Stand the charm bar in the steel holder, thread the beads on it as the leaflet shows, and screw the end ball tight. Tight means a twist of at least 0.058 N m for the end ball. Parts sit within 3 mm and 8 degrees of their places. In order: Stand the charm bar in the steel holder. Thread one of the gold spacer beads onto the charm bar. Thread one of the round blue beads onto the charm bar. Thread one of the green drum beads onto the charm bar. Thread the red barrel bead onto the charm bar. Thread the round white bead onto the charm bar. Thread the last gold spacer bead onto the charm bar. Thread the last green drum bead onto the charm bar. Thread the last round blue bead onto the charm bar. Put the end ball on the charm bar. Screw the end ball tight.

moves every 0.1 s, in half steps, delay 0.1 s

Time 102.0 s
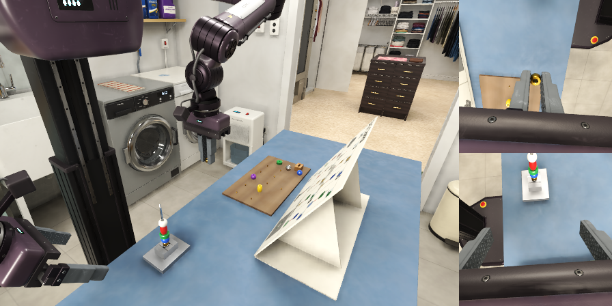C528 R437589322539574555581500442110e344521314 L483582388500600501419500559012e523488447

L451482433e483474399
L452482435e477474406
L452484435e473486417
L452486435e466498423
L450494435
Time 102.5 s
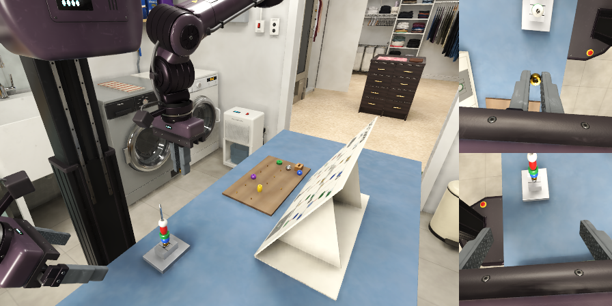C528 R436589322539574555581500442110e344521314 L470578369500600501419499559012e518481420

L452506435e458502429
L463526452e461498441
L478538470e471504461
L491538489
L498530499
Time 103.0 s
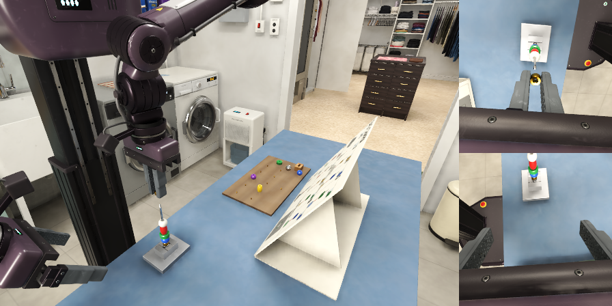C528 R436589322539574555581500442110e344521314 L460584355500600501419499559012e508482403

L499516504
hold
hold
hold
hold
